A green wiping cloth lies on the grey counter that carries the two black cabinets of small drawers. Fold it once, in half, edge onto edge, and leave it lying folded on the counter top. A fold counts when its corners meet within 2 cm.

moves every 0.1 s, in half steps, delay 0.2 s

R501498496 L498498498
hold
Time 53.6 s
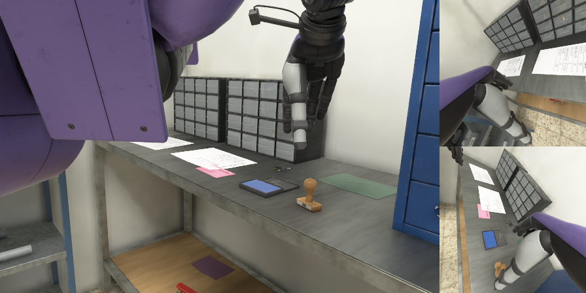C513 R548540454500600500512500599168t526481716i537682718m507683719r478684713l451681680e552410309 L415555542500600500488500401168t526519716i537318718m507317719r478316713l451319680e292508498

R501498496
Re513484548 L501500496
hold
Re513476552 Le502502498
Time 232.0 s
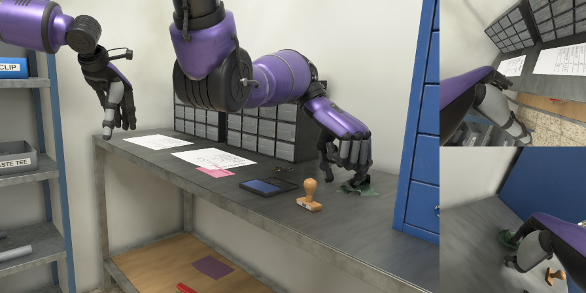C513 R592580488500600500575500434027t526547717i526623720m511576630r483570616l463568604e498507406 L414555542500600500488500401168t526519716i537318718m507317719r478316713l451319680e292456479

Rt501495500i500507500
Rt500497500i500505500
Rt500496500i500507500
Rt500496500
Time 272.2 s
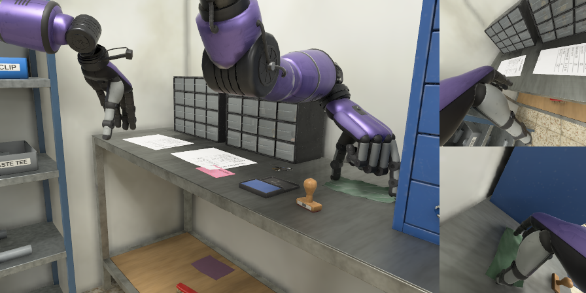C513 R606581484500600500562500422104t527494718i526670720m511576630r483570616l462569604e511500411 L414554542500600500488500401168t526519716i537318718m507317719r478316713l451319680e292456479

Rt500504501i500497501m500500498r499500498l501500499
R499508494t500509501i500492501m500499494r500500495l501501496
R499508494t500512501i500488502r500500495l501501495
R499508496t500512501i500488502m500500494r500500495l501501496
Rt501507501i501492501m500500494r500500495l501501496
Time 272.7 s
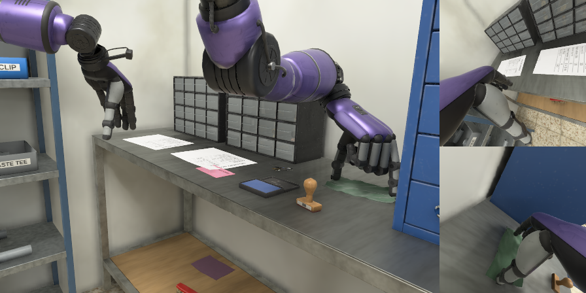C513 R606580484500600500562500422100t526496719i526669720m511576627r483570613l463569603e511500411 L414554542500600500488500401168t526519716i537318718m507317719r478316713l451319680e292456479

Rt501502500i501497500m500500495r500501495l501501496
Rt500498499i500501499m500500495r500501495l500501496
Rt500497499i500503499m500500495r499501495l500501496
Rm500502497r499502497
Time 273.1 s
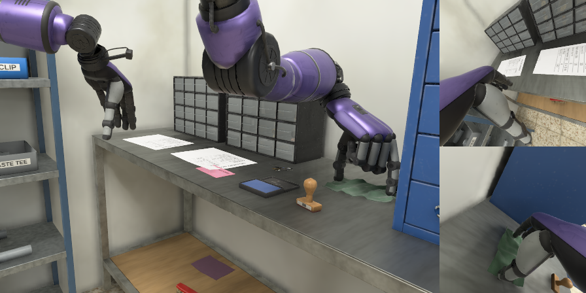C513 R606580484500600500562500422088t526504719i526661721m511576619r483571606l463571596e511500411 L414554542500600500488500401168t526519716i537318718m507317719r478316713l451319680e292456479

R499496496500500500500m500501500r499502500l501500500
R499494496t500496500i500504500m500500505r500500503l501499503
R501488496t500492500i500507500m500500510r500500507l502496506
R499478496t500491499i500508499m500499513r500499505l500498505
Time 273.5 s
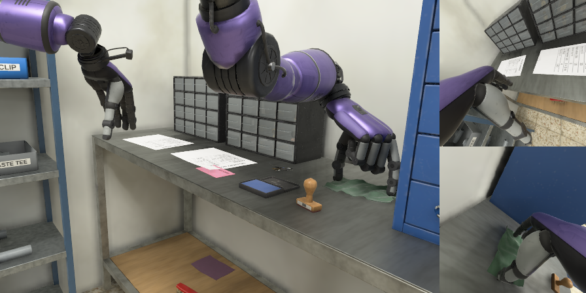C513 R606580484500600500562500422093t526502718i526664720m511577615r483572603l462572593e511500411 L414555542500600500488500401168t526519716i537318718m507317719r478316713l451319680e292456479

R500468498r500500504
R500466498r500500504l500500503
R500470498l501499504
R500474498r500500504l501500503
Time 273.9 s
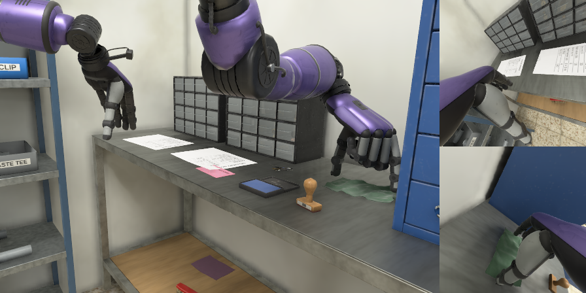C513 R606576484500600500562500422106t526492717i526672719m511576629r483571609l462569599e510501410 L414555542500600500488500401168t526519716i537318718m507317719r478316713l451319680e292456480

R498482498r500500503l501500503
hold
hold
R501498496
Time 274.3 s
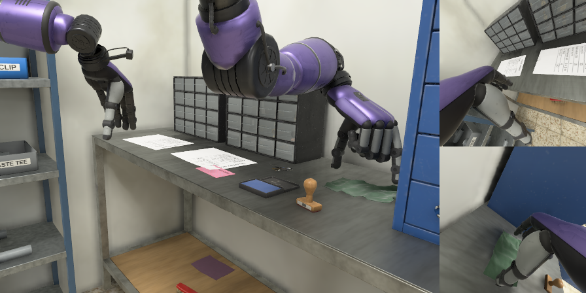C513 R606571484500600500562500422107t526491717i526673719m511576630r483571614l463569603e511501410 L414555542500600500488500401168t526519716i537318718m507317719r478316713l451319680e292456479

hold
Rt500503501i500498501
R500498498500498500500t500507501i500493501m500500498r500500499l500500498
R502498498500496500500i500495500m499500500r500499500l501500500
